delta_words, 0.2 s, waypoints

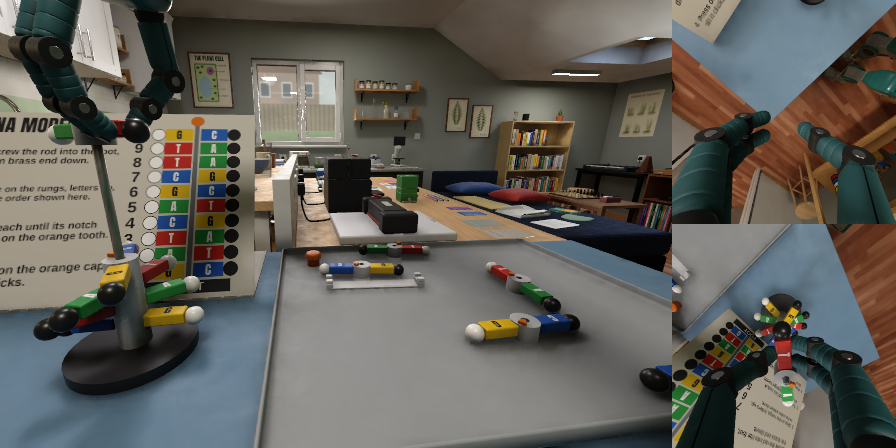R -181 -20 257, -16 99 4, -46 -4 -89, 11, tips 0 -15 144, 12 13 146, -12 14 146. L -449 -75 100, 0 100 -1, 75 0 -66, 30, tips 0 24 145, 12 -23 147, -12 -23 147. Base. Head -24 15. Camera 216, 0 26 97, 100 0 0

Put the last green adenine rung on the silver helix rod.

R down 35 tipaway 0 close 11t500523488i500481491m500482492 L right 0 open 1t500500500i500499500m500500500 B500500500
